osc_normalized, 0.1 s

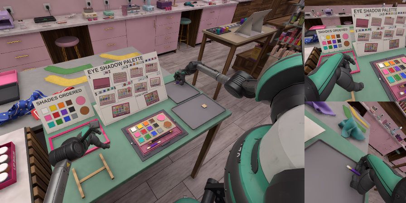R 504 -658 2, 0 0 -100, 89 -46 1, 6, tips 17 32 106, 18 62 108, 7 44 74, -10 40 66, -21 39 60. L 539 31 107, -20 -53 -82, -94 35 0, 45, tips 15 -6 124, 15 -87 126, 6 -44 74, -10 -40 66, -22 -39 59. Base. Camera 171 262 658, 39 -65 -66, -85 -53 3

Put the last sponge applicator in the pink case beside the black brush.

[-0.005, 0.005, 0.000, 0.000, 0.000, 0.000, 0.88, 0.000, 0.000, 0.000, 0.000, 0.000, 0.000, 0.000, 0.000, 0.000, 0.000, 0.000, 0.000, 0.000, 0.000, 0.000, 0.000, 0.000, 0.000, 0.000, 0.000, 0.000, 0.07, 0.000, 0.000, 0.000, 0.000, 0.000, 0.000, 0.000, 0.000, 0.000, 0.000, 0.000, 0.000, 0.000, 0.000, 0.000, 0.000, 0.000, 0.000]
